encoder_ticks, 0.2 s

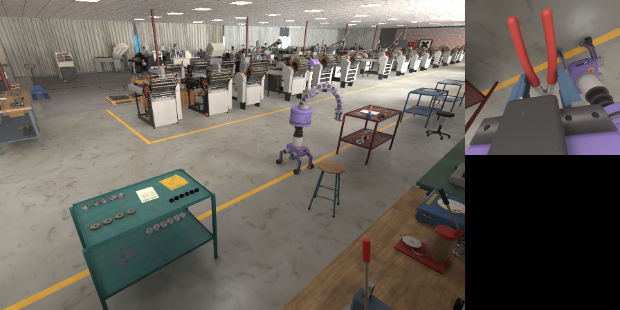R joints -14 15 -14 22 25 15 26, 516 239 165, 1 -1 -100, -18 -98 1, 49. Torso joints 154. Base. Camera 2632 -3017 1256, -76 49 -43, 54 84 0
1891,2222,1893,2296,2338,2223,2345,49,154,0,0,2048

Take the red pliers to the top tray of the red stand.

1891,2221,1895,2297,2338,2222,2341,39,154,-15,55,2079
